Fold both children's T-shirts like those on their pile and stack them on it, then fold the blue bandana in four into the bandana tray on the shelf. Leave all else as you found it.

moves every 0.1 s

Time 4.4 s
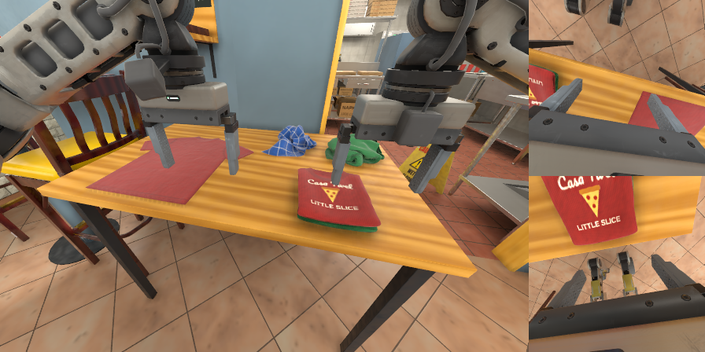C534 R542542309500600500598500482110e599519278 L470539317500600500402500518110e407516305 E510534

hold
E505490
E517465
E534432
E548404
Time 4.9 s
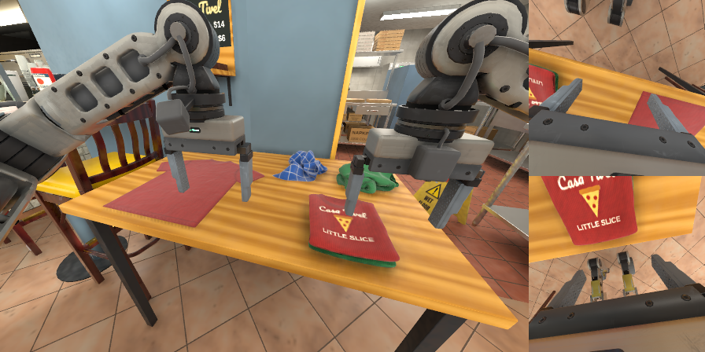C524 R549546304500600500596500474110e603522268 L478542318500600500404500527110e413520311 E515524

E554391
E551397
E538422
hold
hold
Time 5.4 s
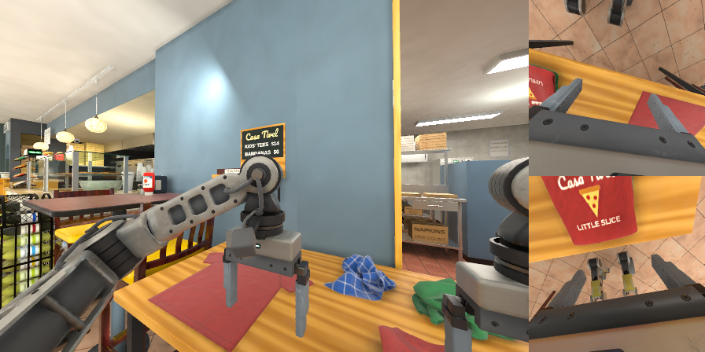C499 R564555291500600500589500454110e609532245 L497552320500600500411500546110e433529327 E528499

hold
hold
hold
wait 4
Re501499499 Le499498500
R500501500e502497499 L500501500e498497500
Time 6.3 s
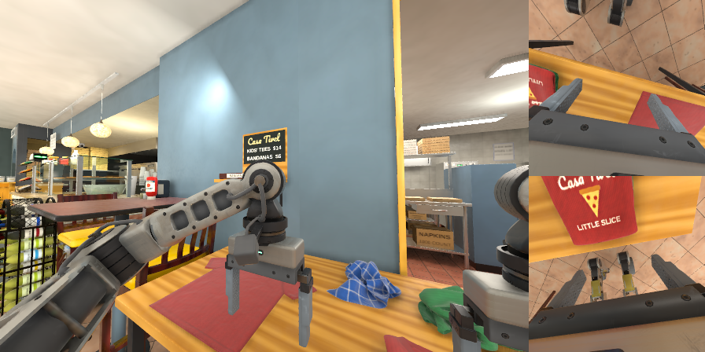C498 R564556291500600500588500453110e609533244 L498553320500600500412500547110e433530327 E528498

Re502496499 Le498496501
Re502496499 Le498496501
Re502495499 Le497494501
Re502494498 Le497493500
Re503493498 Le496493500
